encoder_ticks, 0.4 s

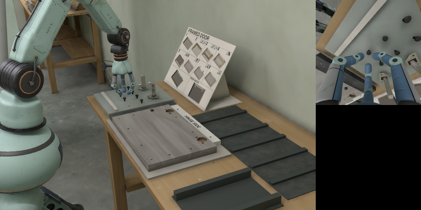R joints -27 25 110 -8 37 18, 396 205 50, 0 -1 -100, 97 26 0, 24, tips 0 -20 147, 17 10 147, -17 10 146. Torso joints 255. Base. Camera -71 -1340 699, 34 84 -41, 92 -40 -5
1745,2336,3299,1960,2471,2248,24,0,-20,147,17,10,147,-17,10,146,255,0,0,2048

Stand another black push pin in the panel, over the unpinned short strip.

1741,2358,3303,1959,2444,2255,24,0,-21,146,17,10,146,-18,10,146,255,0,0,2048
